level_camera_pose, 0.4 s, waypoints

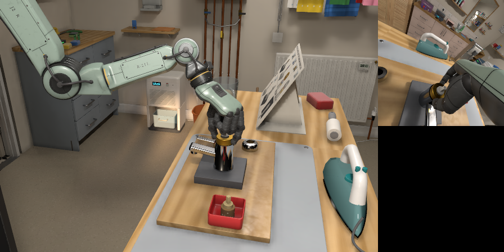R 103 463 927, 0 100 0, 80 0 -60, 26, tips 19 25 149, 20 86 150, 8 54 76, -13 52 67. Base. Camera 607, 0 42 91, 100 0 0
R526616482500600500580500440026t500500500i500500500m500500500r500500500 B500500500

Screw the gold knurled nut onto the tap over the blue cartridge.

R526616482499600500560500420011t505529492i504471492r500499501
